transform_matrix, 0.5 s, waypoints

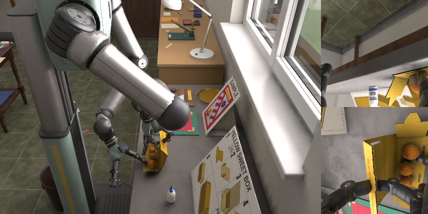R 320 -69 120, 35 1 -94, -94 -3 -35, 0, tips 0 -13 127, 23 87 141, 0 4 130, -23 78 145. L 189 -122 5, 53 -42 -74, 72 69 12, 126, tips 0 76 145, 23 -103 129, 0 -74 147, -23 -103 129. Base. Camera 294 -985 963, 2 81 -58, 100 -3 -1
right matrix: 0.030 -0.938 0.347 0.320 -1.000 -0.027 0.014 -0.069 -0.004 -0.347 -0.938 0.120; gripper: 0.000; thumb: 0.000 -0.013 0.127; index: 0.023 0.087 0.141; middle: 0.000 0.004 0.130; ring: -0.023 0.078 0.145
left matrix: -0.460 0.716 0.525 0.189 0.591 0.688 -0.421 -0.122 -0.663 0.117 -0.739 0.005; gripper: 0.126; thumb: 0.000 0.076 0.145; index: 0.023 -0.103 0.129; middle: 0.000 -0.074 0.147; ring: -0.023 -0.103 0.129
base: 0.000 0.000 0.000

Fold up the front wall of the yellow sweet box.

right matrix: 0.076 -0.958 0.277 0.338 -0.997 -0.073 0.019 -0.073 0.002 -0.278 -0.961 0.112; thumb: 0.000 -0.014 0.127; index: 0.023 0.086 0.142; middle: 0.000 0.005 0.130
left matrix: -0.454 0.715 0.531 0.190 0.574 0.691 -0.440 -0.122 -0.682 0.105 -0.724 -0.003; gripper: 0.118; thumb: 0.000 0.065 0.149
